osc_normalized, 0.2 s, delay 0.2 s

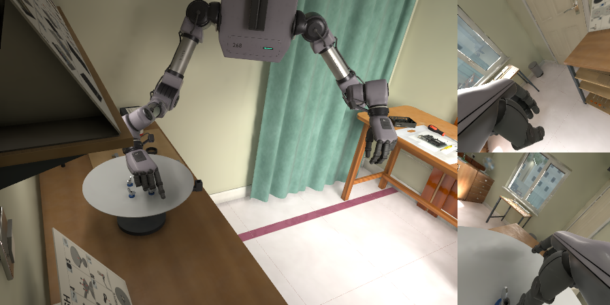R 600 -288 180, 23 19 -95, 73 61 30, 63, tips 14 -6 125, 25 101 126, 5 44 74, -11 40 66, -27 38 59. L 462 419 307, 0 0 -100, -98 -20 0, 23, tips 15 -28 124, 22 -66 125, 5 -65 125, -11 -40 66, -27 -38 60. Base. Camera 1473 -64 857, -87 1 -50, -5 99 9

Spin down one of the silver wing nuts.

[0.009, 0.115, 0.003, 0.000, 0.000, 0.000, -0.48, 0.002, -0.008, 0.000, 0.000, 0.000, 0.000, 0.000, 0.000, 0.000, 0.000, 0.000, 0.000, 0.000, 0.000, 0.000, 0.000, 0.000, 0.000, 0.000, 0.000, 0.000, 0.52, 0.000, 0.000, 0.000, 0.000, 0.000, 0.000, 0.000, 0.000, 0.000, 0.000, 0.000, 0.000, 0.000, 0.000, 0.000, 0.000, 0.000, 0.000]
